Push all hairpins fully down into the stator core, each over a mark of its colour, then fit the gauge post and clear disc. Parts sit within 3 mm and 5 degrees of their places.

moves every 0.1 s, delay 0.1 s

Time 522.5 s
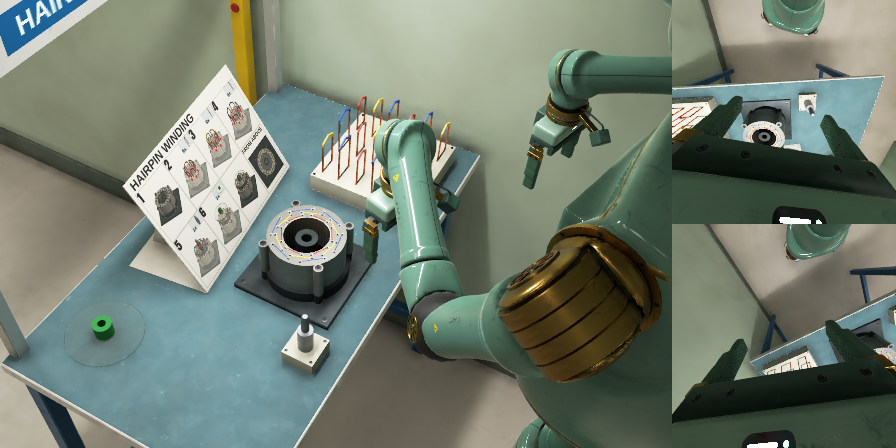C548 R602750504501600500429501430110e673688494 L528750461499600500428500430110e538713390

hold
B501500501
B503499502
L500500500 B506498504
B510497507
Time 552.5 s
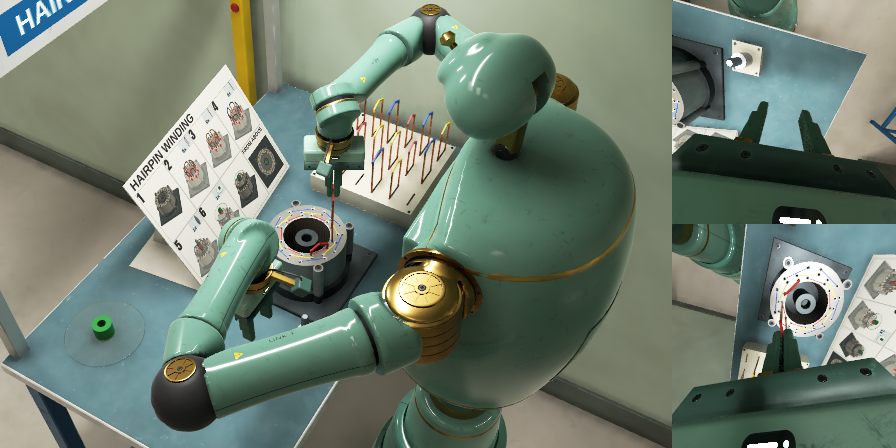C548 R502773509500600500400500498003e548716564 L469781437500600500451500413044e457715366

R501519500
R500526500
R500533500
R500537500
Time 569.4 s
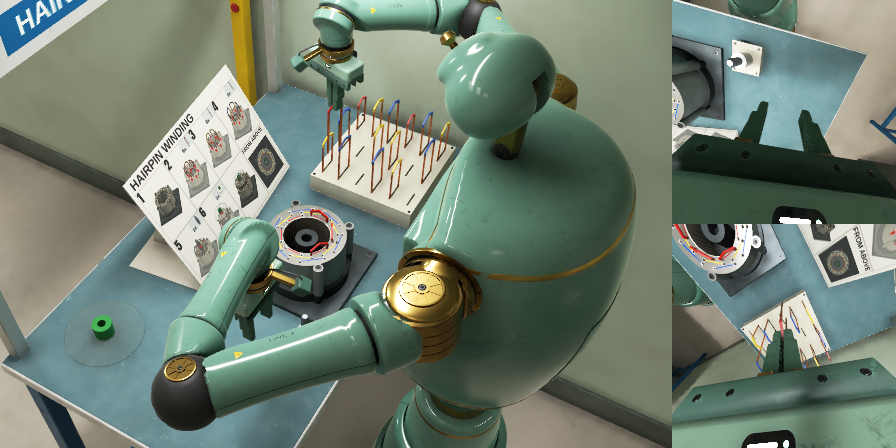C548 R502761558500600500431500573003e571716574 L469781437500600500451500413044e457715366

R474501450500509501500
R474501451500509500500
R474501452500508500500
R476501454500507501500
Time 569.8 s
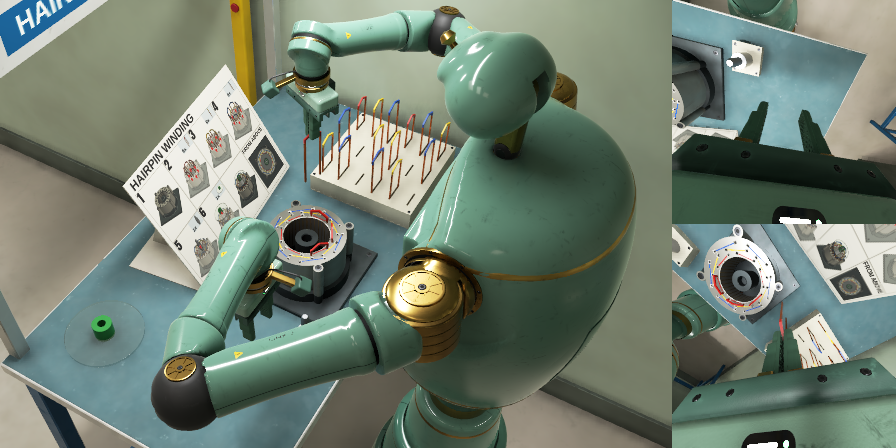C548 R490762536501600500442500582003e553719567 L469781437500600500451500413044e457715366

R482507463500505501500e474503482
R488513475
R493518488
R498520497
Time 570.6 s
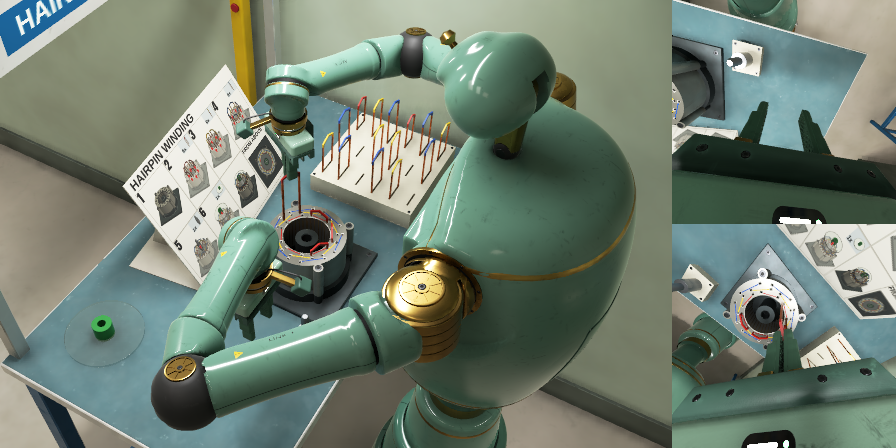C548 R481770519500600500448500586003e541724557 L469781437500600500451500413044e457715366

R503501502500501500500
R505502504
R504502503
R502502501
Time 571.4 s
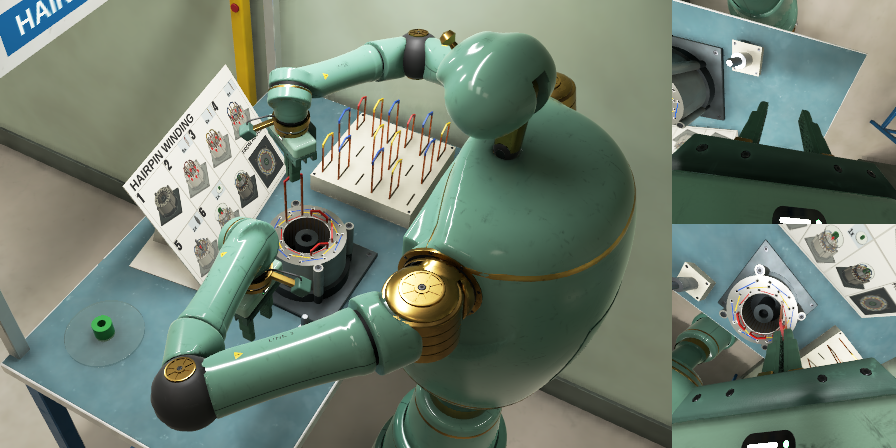C548 R482773520500600500449500586003e542726558 L469781437500600500451500413044e457715366

R500520500e502506500
R501527499
R501533499
R500537500
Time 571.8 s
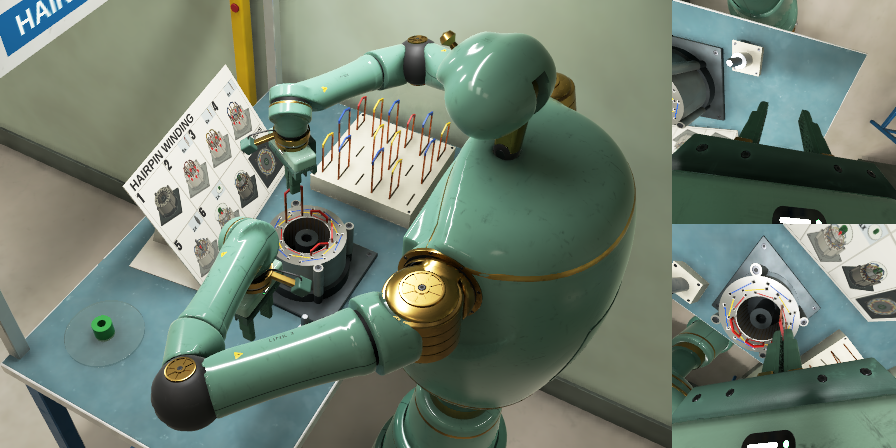C548 R482783520500600501449499586003e543729558 L469781437500600500451500413044e457715366

R500535500
R500531499
R500523499e501508497
R500514499500500500516e500501499
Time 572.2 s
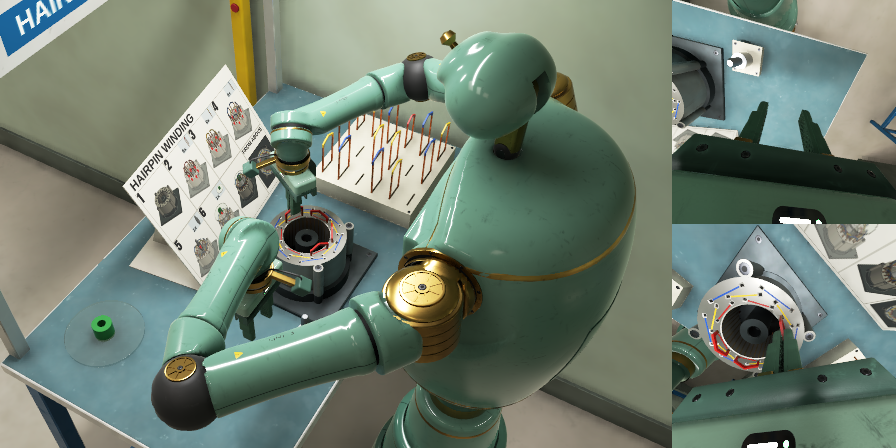C548 R482798520500600501449500586003e544737556 L469781437500600500451500413044e457715366

R500506499
hold
hold
hold
hold
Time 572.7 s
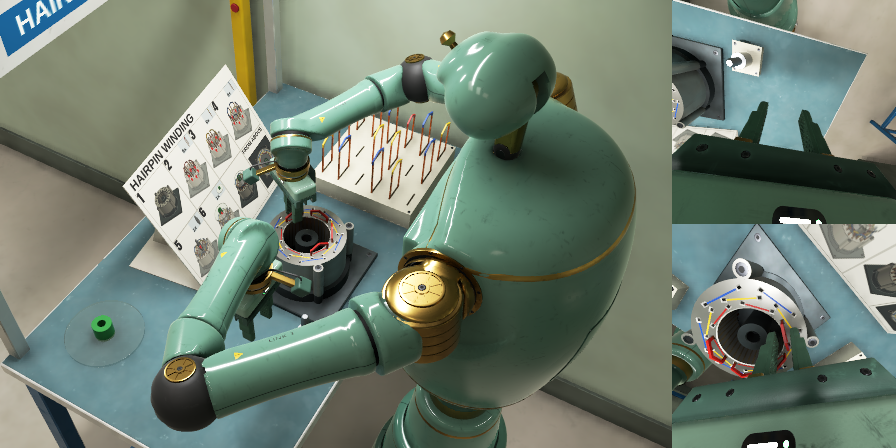C548 R482801520500600500449500586019e544738555 L469781437500600500451500413044e457715366

hold
hold
hold
R501488500
R504477503
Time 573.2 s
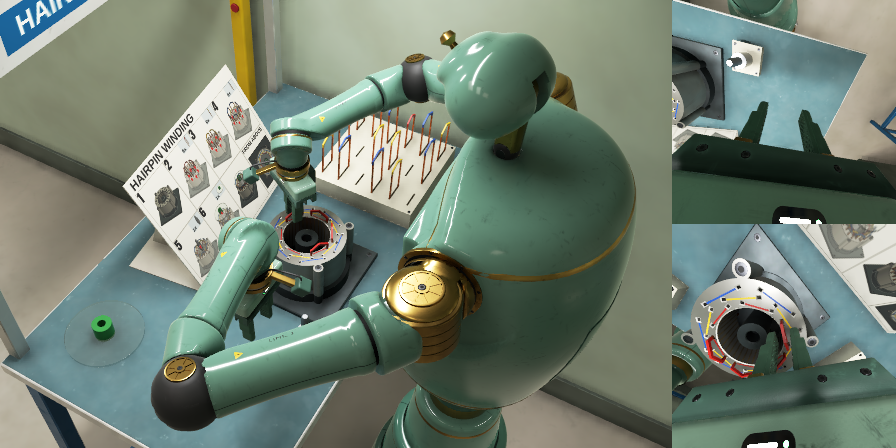C548 R482800520500600500449500586019e544738555 L469781437500600500451500413044e457715366

R514478516500498500500
R525486529499495500500
R532493537499493500500
R535497540500492500500
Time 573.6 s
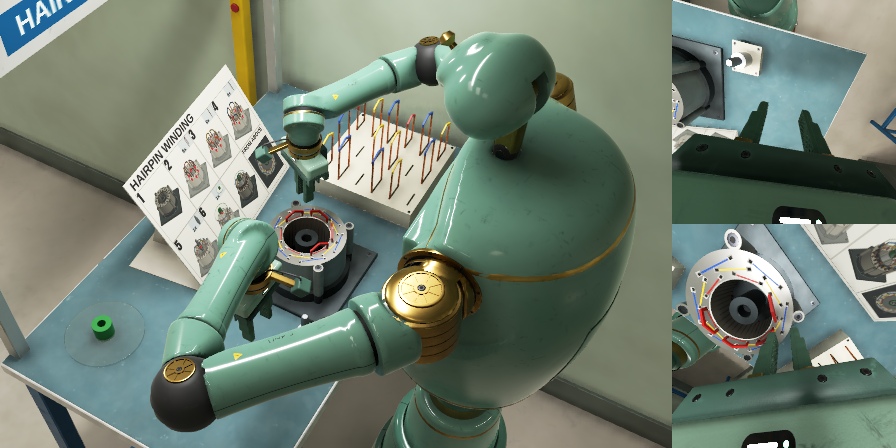C548 R490792528499600500445500583019e550732562 L469781437500600500451500413044e457715366

R534499539500492499500
R534499539500492499500
R534499539500492499500
R535499540500492499500
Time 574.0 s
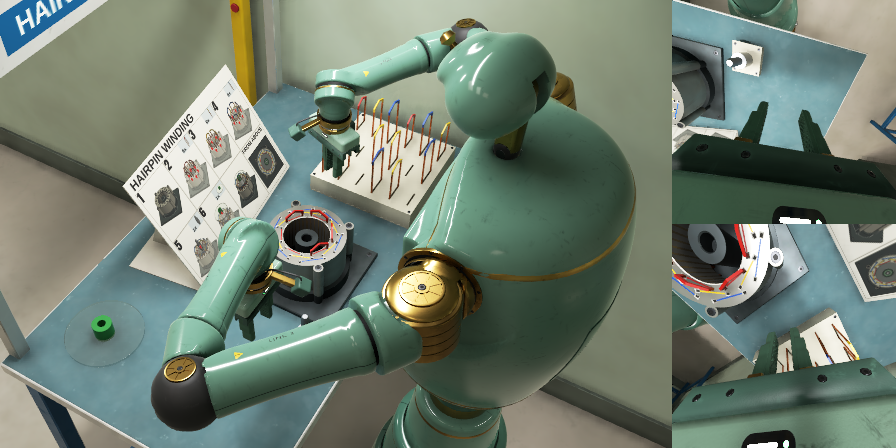C548 R504792546500600500435500576019e569728571 L469781437500600500451500413044e457715366

R534499540500492500500
R534499540500492500500
R534499539500492500500
R534499539500492499500
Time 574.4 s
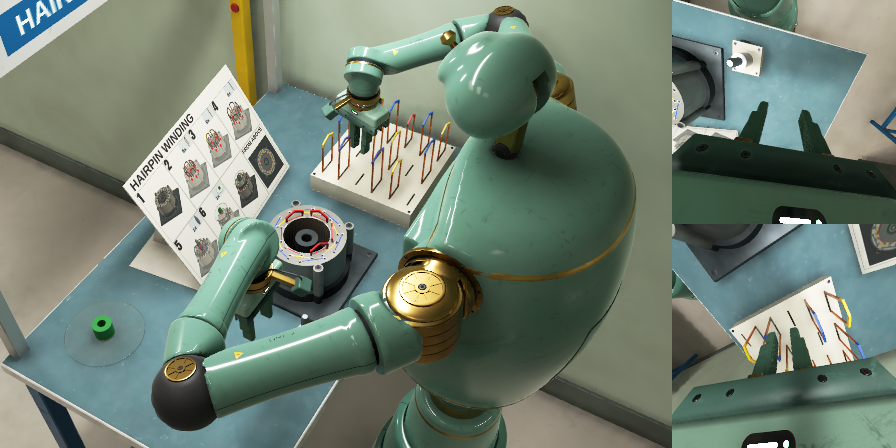C548 R519791564499600500426500567019e587723575 L469781437500600500451500413044e457715366

R534498540500492499500
R533498539500492500500
R534499539500492500500
R534499540500492500500
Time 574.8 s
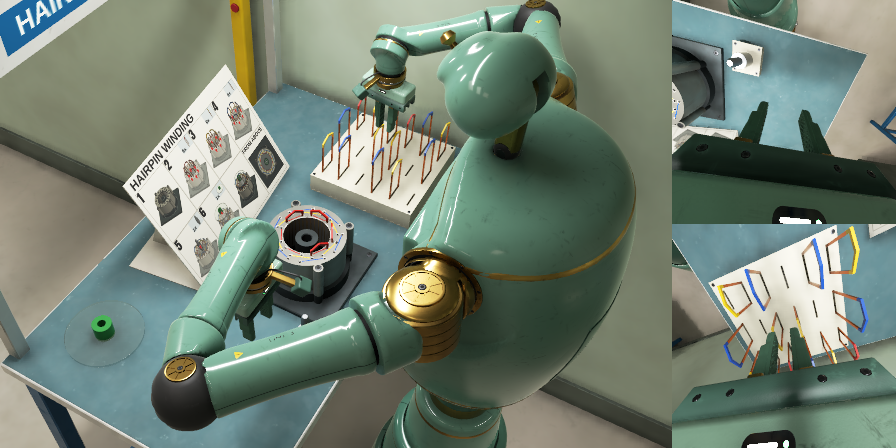C548 R534791581499600500418500558019e602718575 L469781437500600500451500413044e457715366

R534499539500493500500
R531501536500494499500
R522507525
R512513513501499500500
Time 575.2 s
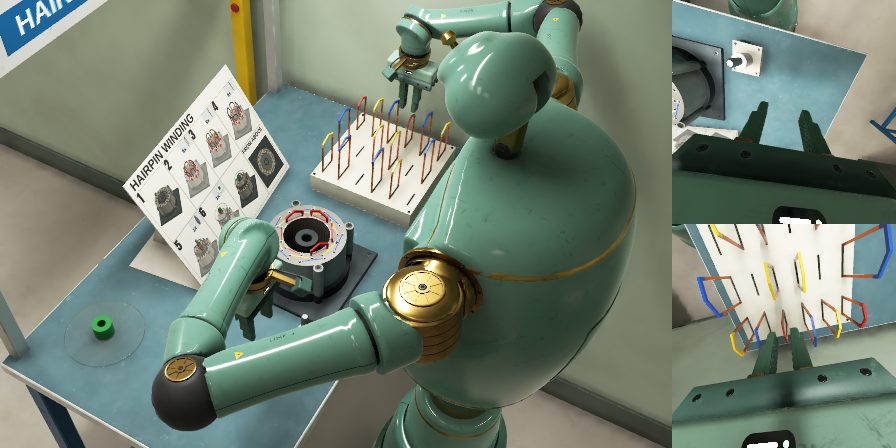C548 R548791598500600499413500549019e611715573 L470781437500600500451500413044e457715366

R505510506
hold
R500500499
hold
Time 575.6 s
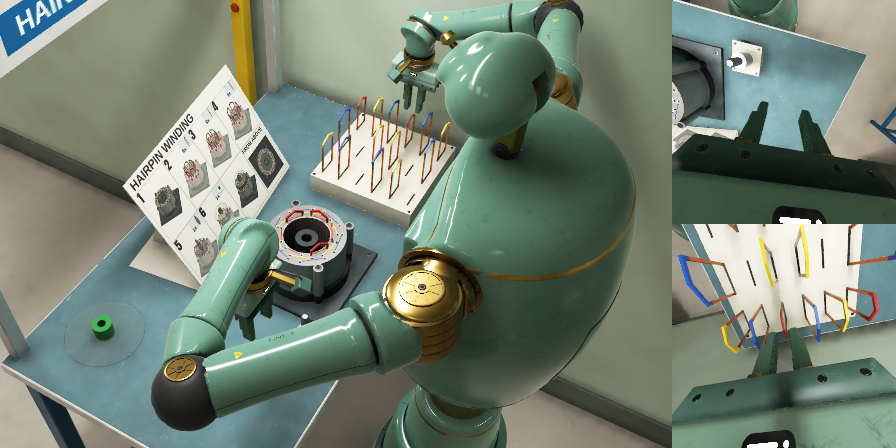C548 R549794600500600500413500549019e612716573 L469781437500600500451500413044e457715366

R500501499
R500506499
R499512499
R499515499
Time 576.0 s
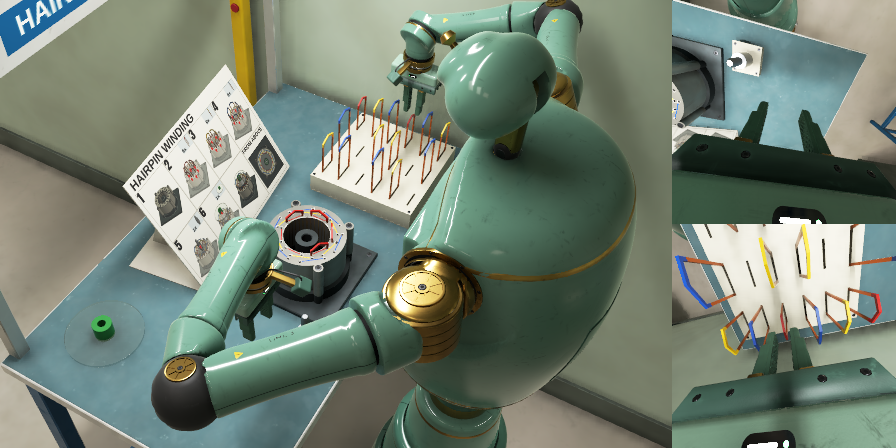C548 R549796600500600500413500549019e612716573 L469781437500600500451500413044e457715366

R500514499
R500509500
R500504500
hold
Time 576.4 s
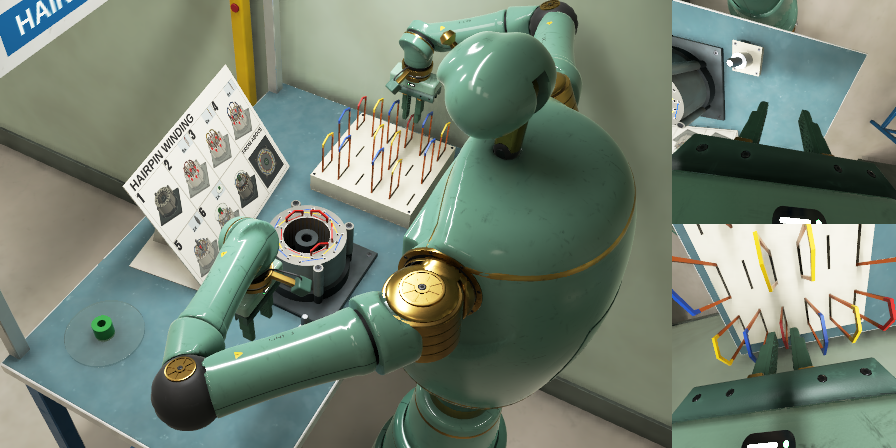C548 R549802600500600500413500549019e610718573 L469781437500600500451500413044e457715366

hold
R501499500500500500482
hold
hold
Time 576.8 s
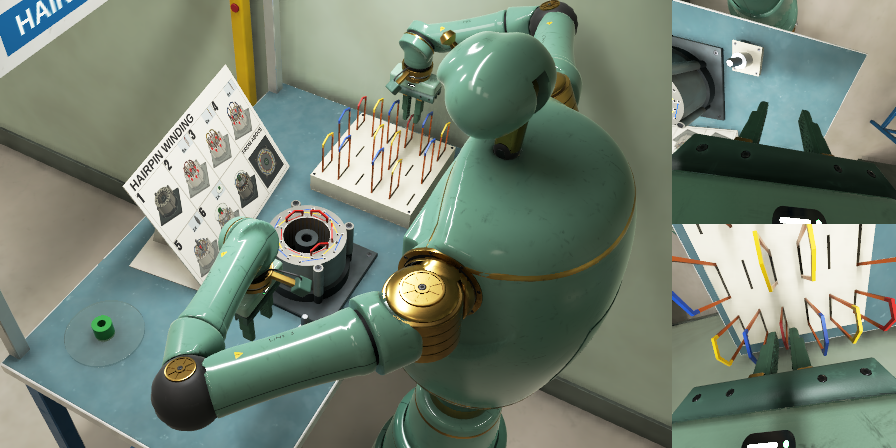C548 R549802600500600500413500549003e610718573 L469781437500600500451500413044e457715366

R500500500
R500498500
R500488499
R500476500
R501462500
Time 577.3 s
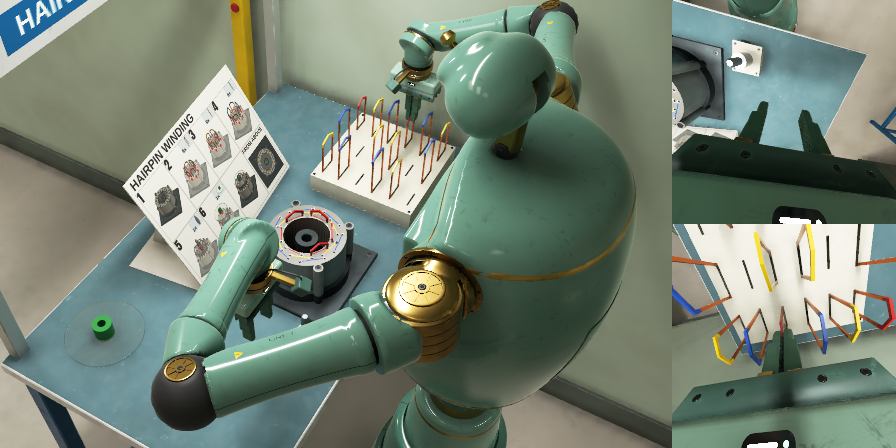C548 R549800600500600500413500549003e610717573 L469781437500600500451500413044e457715366

R501451499
R500446499500499500500
R499445498499498500500
R495447494499496499500
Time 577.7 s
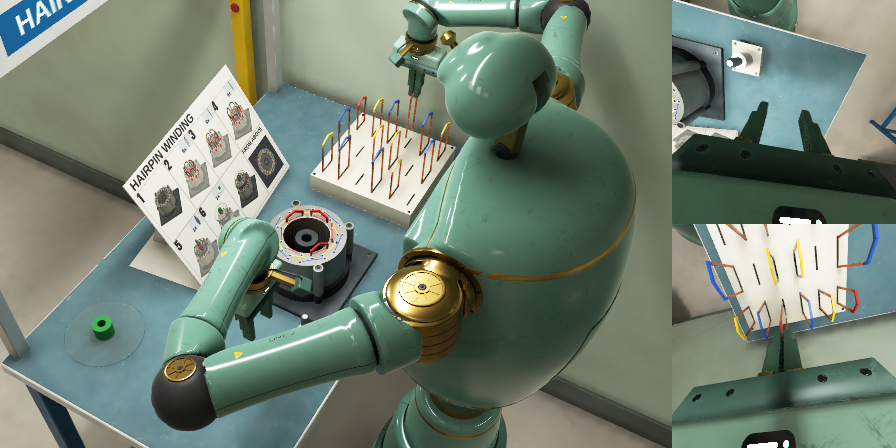C548 R549780600499600501412499548003e615712572 L469781437500600500451500413044e457715366

R490452487500494499500
R479469474500494499500
R470486463500494500500
R465496457500493500500
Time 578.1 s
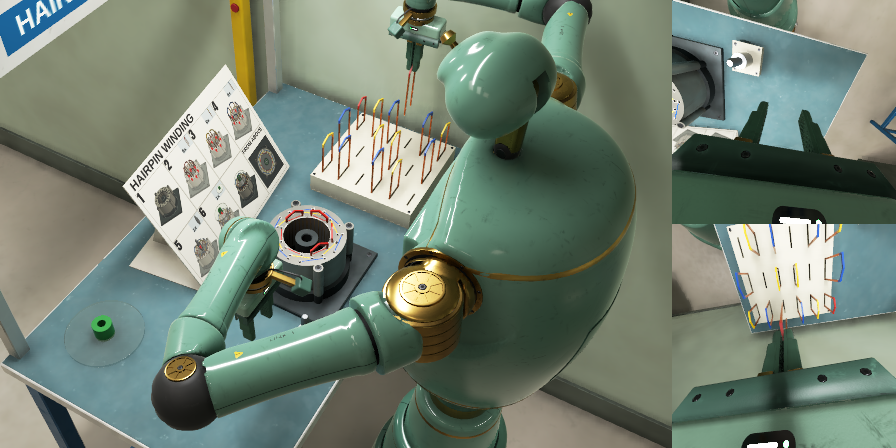C548 R545761594500600500409500542003e613710573 L470781437500600500451500413044e457715366

R465499456499493500500
R465500456499493500500
R465501456500493500500
R466501457500493500500e463501504
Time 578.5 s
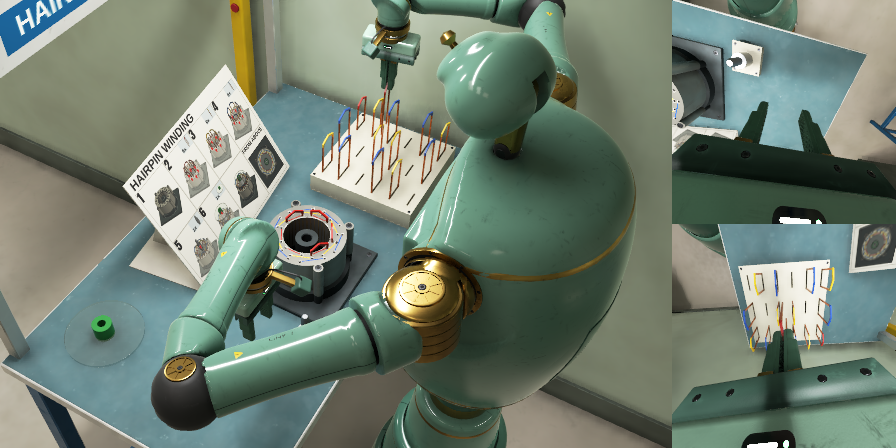C548 R529760574500600500405500532003e601712576 L469781437500600500451500413044e457715366

R465501456500493501500e458502501
R466500457499493501500
R466500456499493500500
R466501457500493500500
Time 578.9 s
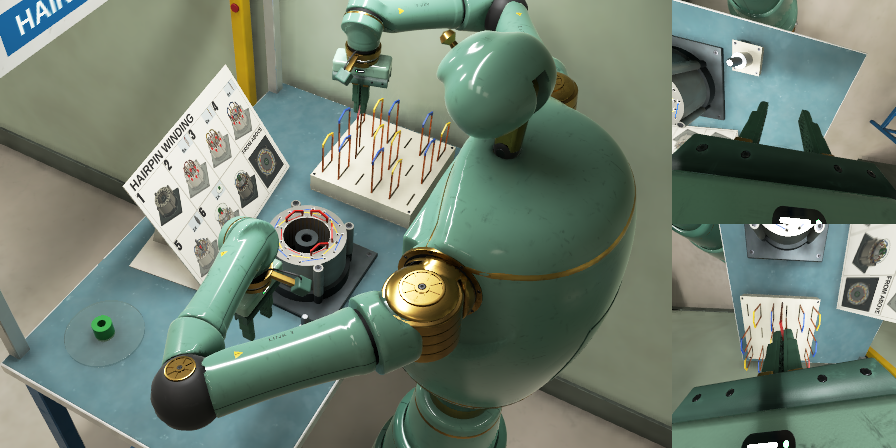C548 R514761555500600500402500522003e583714576 L469780437500600500451500413044e457714366

R465501457500493501500
R465501457500493501500
R466500456500493501500
R466500456500493501500
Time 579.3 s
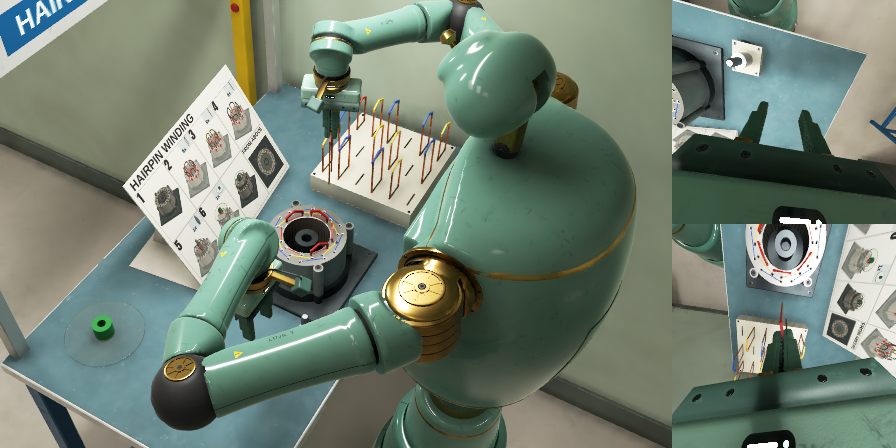C548 R499762536500600500401500511003e561715571 L469781437500600500451500413044e457715366

R466500457500493500500
R466500459500494500500e458503472
R468501461499496501500
R474507468499497501500
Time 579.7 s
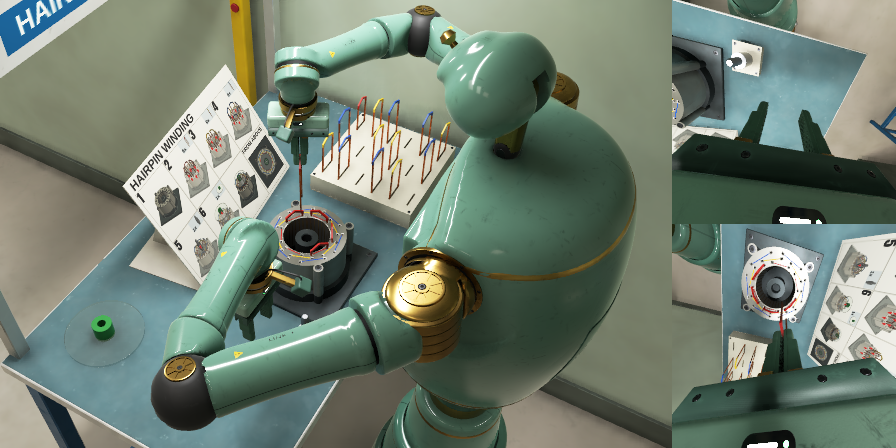C548 R484762517501600501400501501003e541715560 L469781437500600500451500413044e457715366

R482513478
R491519489
R498520497500500501500
R500513501
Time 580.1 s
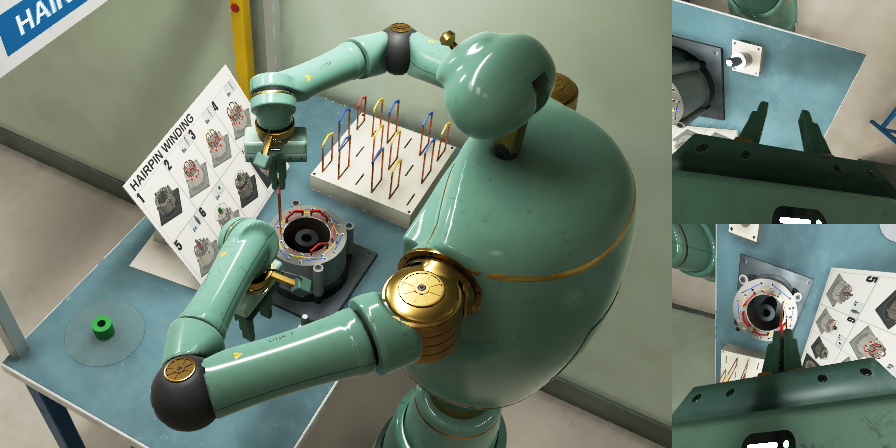C548 R476767507501600500400501499003e532718551 L469781437500600500451500413044e457715366

hold
hold
hold
hold
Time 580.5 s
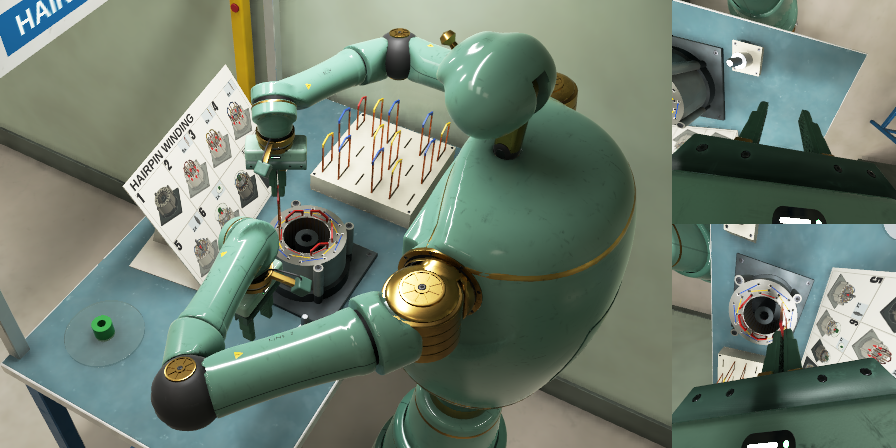C548 R476771507500600500400500499003e533720551 L469781437500600500451500413044e457715366

hold
R501499501
hold
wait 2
R501500502
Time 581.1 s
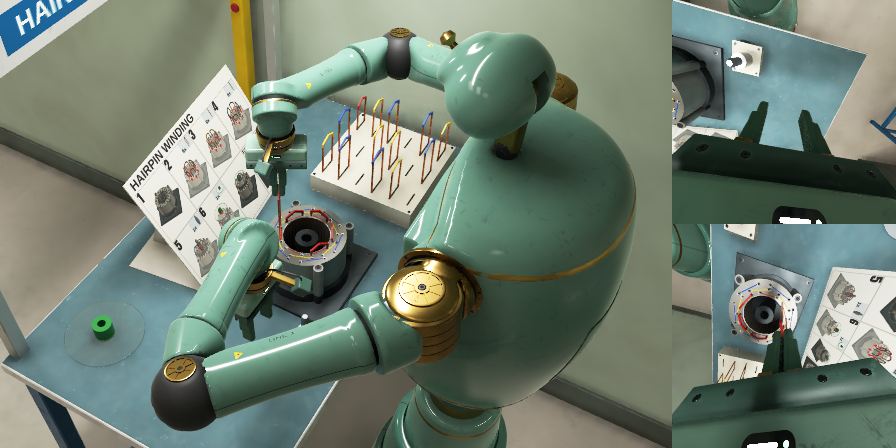C548 R476770507500600500400500499003e533720551 L469781437500600500451500413044e457715366

R501501504
R501503503
R501503501
R501504500
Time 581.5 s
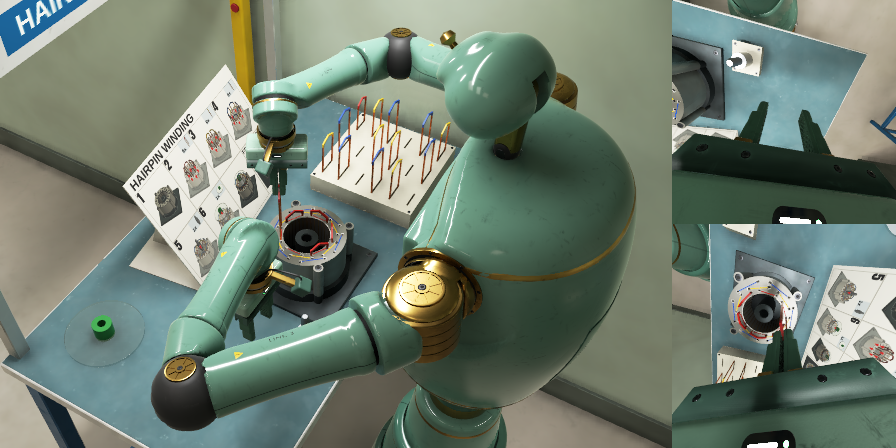C548 R476771508500600500400500499003e533720551 L469781437500600500451500413044e457715366

R501505500
R500508500
R500512500500499500500
R501520499
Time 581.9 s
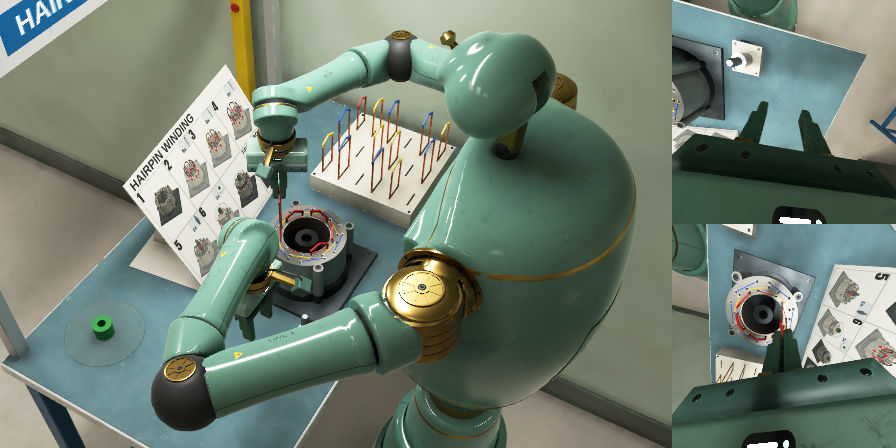C548 R476775508500600500400500499003e534722551 L469781437500600500451500413044e457715366

R500527499
R500534500e503524495
R500537500
R501536500
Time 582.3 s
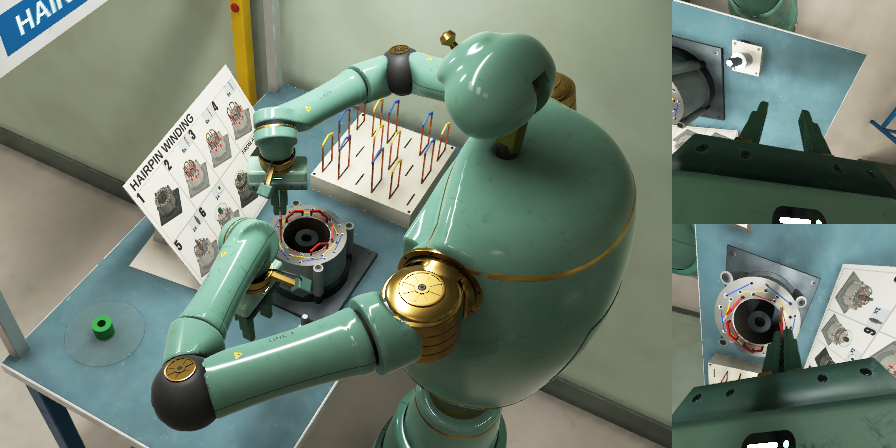C548 R476788508500600500400500498003e534729550 L469781437500600500451500413044e457715366

R501530500
R500522500
R500514499500500500516
R501506499
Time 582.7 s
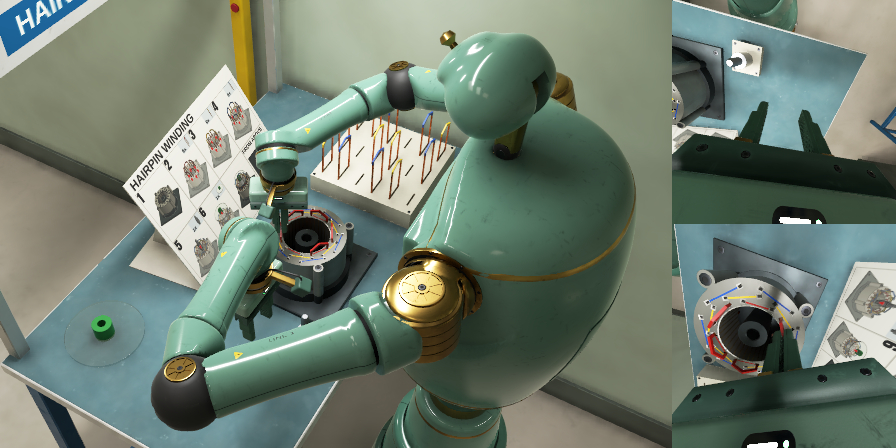C548 R476800508500600500400500498003e536737548 L469781437500600500451500413044e457715366

hold
R500500500
hold
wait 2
R501487501
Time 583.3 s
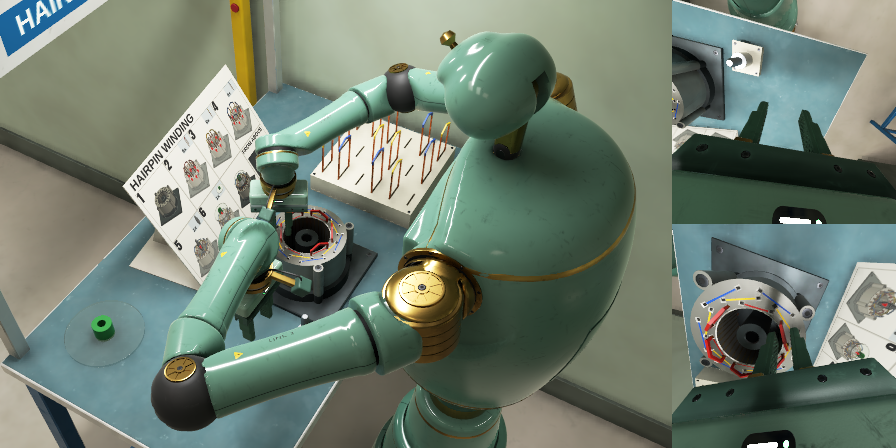C548 R476801508500600500400500498019e536738547 L469781437500600500451500413044e457715366

R502476504500501500500
R508478519500502500500
R516486536500504500500e523493524
R520493545500506500500e530497526
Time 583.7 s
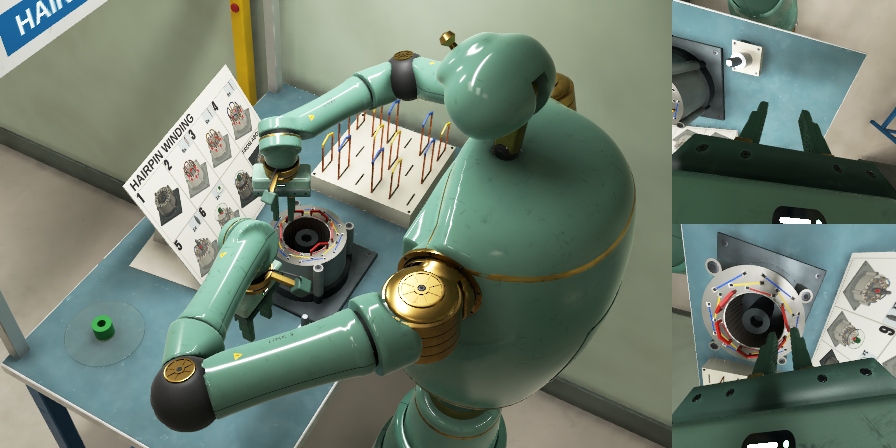C548 R478793514500600500400500500019e537733551 L469781437500600500451500413044e457715366

R521498548500507500500
R521499548500507500500
R520498548500507500500
R520499549500507499500
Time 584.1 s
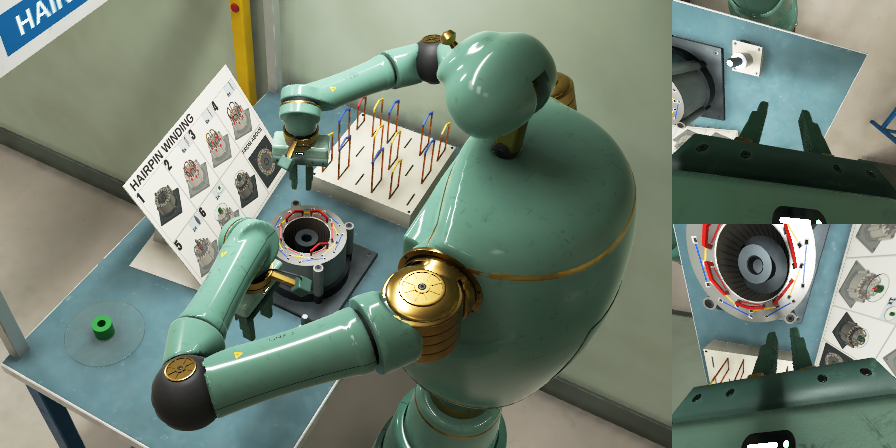C548 R487792535499600500401499511019e551732563 L469781437500600500451500413044e457715366

R520499547500507499500
R520499549500508500500
R521498548500508500500
R521498548500507500500e525498508
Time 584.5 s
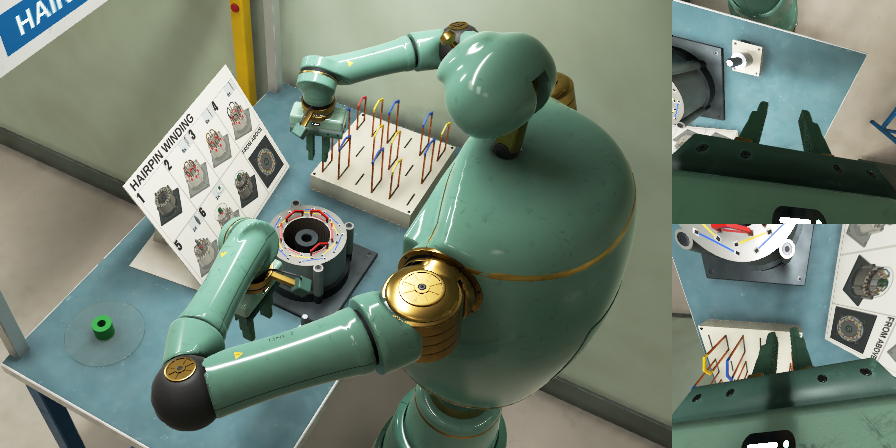C548 R496791556500600500402500522019e564729570 L469781437500600500451500413044e457715366

R520499547500507500500
R521500547500508500500
R520498548501508500500
R520498548501507500500
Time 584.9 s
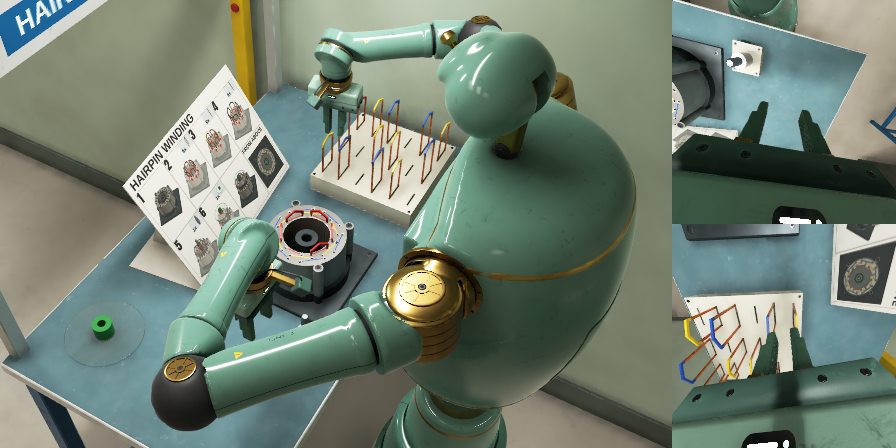C548 R505791577500600499406500533019e575727573 L469781437500600500451500413044e457715366

R520498548500507500500
R521498548500508500500
R521499548501507500500
R520499547501506500500
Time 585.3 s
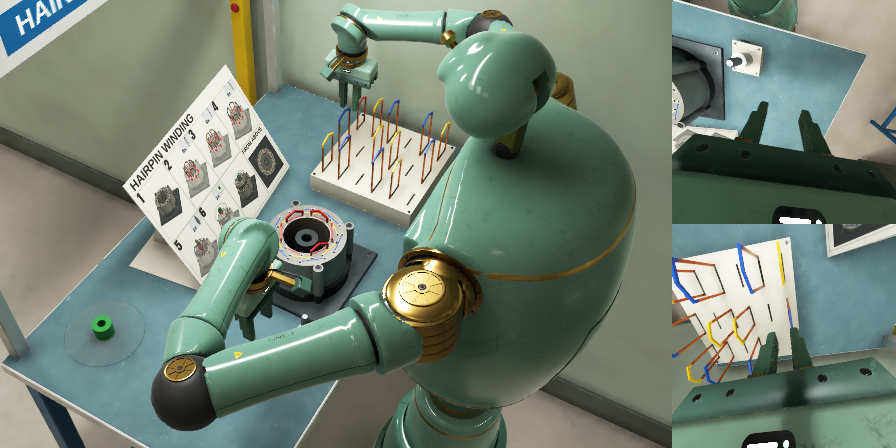C548 R513790599499600499410500543019e580725574 L469781437500600500451500413044e457715366

R518500544500505500500
R513507531
R507513516501501499500
R503511506
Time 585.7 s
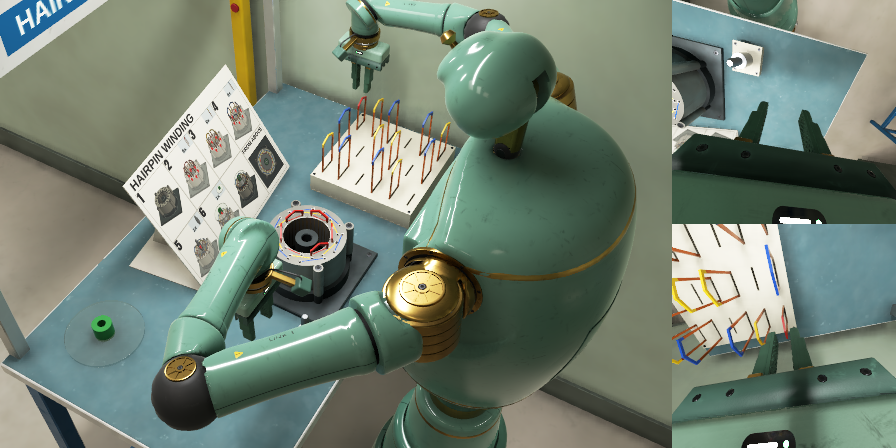C548 R520792615499600499413500548019e578724574 L469781437500600500451500413044e457715366

R500504501501500500500
hold
hold
hold
